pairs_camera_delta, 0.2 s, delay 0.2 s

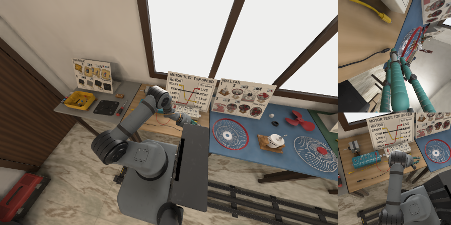R 236 126 887, 80 42 43, 39 -91 16, 33. Base. Head -77 54. Camera 856, 0 -58 -81

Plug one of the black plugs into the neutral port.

position x=+10 y=+17 z=+21 rotation rx=-0.5 ry=+0.2 rz=-5.3 | base forward=+0 left=+0 turn_left=+0.0
